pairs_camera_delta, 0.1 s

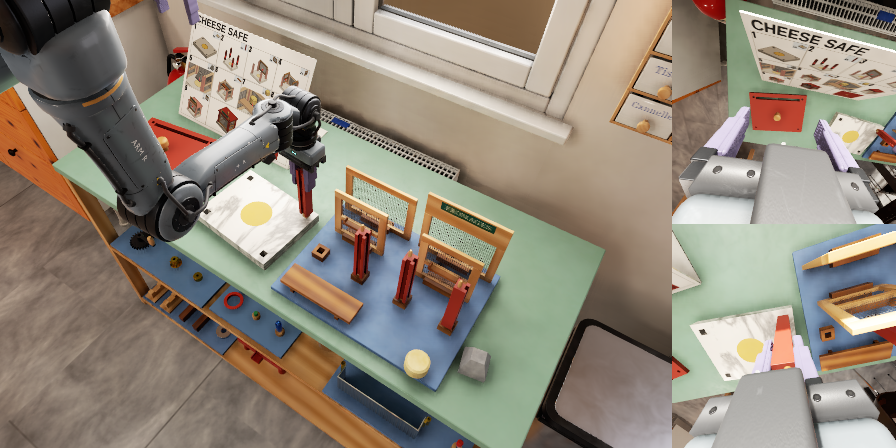R -73 -98 1131, -1 62 78, 77 50 -39, 28. L -391 -526 1227, 0 62 79, 84 43 -34, 94. Base. Camera 978, 0 -62 -79

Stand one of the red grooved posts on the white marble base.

R: position x=+0 y=+3 z=+4 rotation rx=+0.1 ry=+0.0 rz=+0.0 grip=-28 | base forward=+0 left=+0 turn_left=+0.0
